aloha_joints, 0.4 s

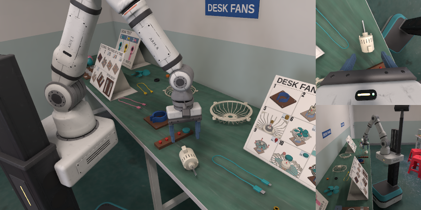R joints 74 25 124 0 31 -108, 174 -408 116, 0 0 -100, -56 83 0, 77. Torso joints 523. Base. Camera -437 -687 603, 75 46 -46, 47 -87 -11
[1.297, 0.438, 2.173, -0.003, 0.534, -1.891, 0.70, 0.523, 0.000, 0.000, 0.000]

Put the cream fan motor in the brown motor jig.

[1.380, 0.479, 2.127, -0.020, 0.539, -2.036, 0.77, 0.523, 0.000, 0.000, 0.000]
